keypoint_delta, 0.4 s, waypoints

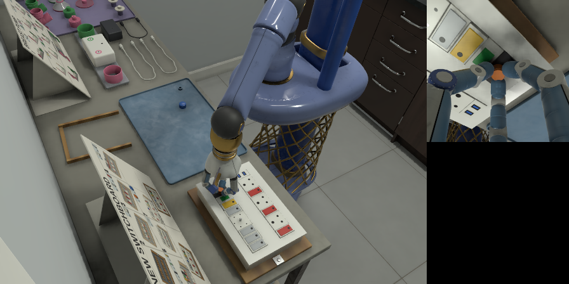R 60 850 602, 0 100 0, -68 0 73, 11, tips 0 -14 146, 13 7 146, -10 6 147. Base. Camera 927, 3 74 67, 100 -5 0

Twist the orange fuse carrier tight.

R500500500510501488490501510t500492500i506504500m492504499 B500500500
